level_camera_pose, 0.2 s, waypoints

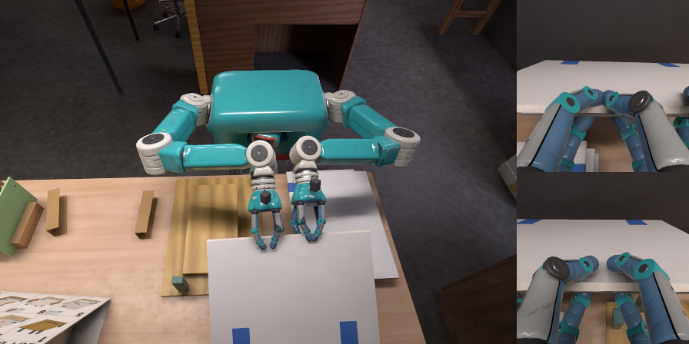R 36 671 257, 8 45 -89, -70 66 28, 17, tips 0 -15 124, 14 0 124, 0 16 124, -16 0 124. L 138 658 270, 3 33 -94, -70 -67 -25, 13, tips 0 6 122, 6 0 123, 0 -21 120, -22 0 121. Base. Camera 955, 2 82 57, 100 -2 0
R509668314508545411430566528017t500500500i500500500m500500500r500500500 L535664318503533406430433475013t500500500i500500500m500500500r500500500 B500500500

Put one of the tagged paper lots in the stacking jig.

R509668314508545411430566528000t500527479i462500465m500460465r540500465 L535664318503531405431432476000t503470470i460503443m506523490r530511482
